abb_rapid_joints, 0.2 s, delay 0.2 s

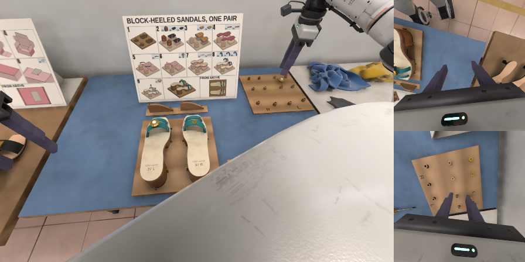R joints 87 73 -80 55 -95 96 -63, 433 -644 98, -1 1 -100, 70 -71 -1, 40. L joints 110 44 -101 101 105 -90 53, 456 202 158, 0 0 -100, 7 100 0, 76. Torso joints 356. Head -31 55. Camera 132 -38 465, 49 -30 -82, -52 -85 0
T_ROB_R: MoveAbsJ [87.1,73.4,-79.6,55.1,-94.7,96.2,-62.9], vmax, fine, tool0;
T_ROB_R: g_MoveTo 39.7;
T_ROB_L: MoveAbsJ [110.4,43.5,-101.2,101.3,105.1,-90.3,52.5], vmax, fine, tool0;
T_ROB_L: g_MoveTo 76.3;
Set_torso [356.5];
Set_head [-31.5,54.9];

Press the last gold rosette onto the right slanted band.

T_ROB_R: MoveAbsJ [84.3,63.3,-79.8,29.4,-95.8,90.2,-78.5], vmax, fine, tool0;
T_ROB_L: MoveAbsJ [110.4,43.5,-101.2,101.3,105.2,-90.4,52.5], vmax, fine, tool0;
Set_head [-31.3,54.9];
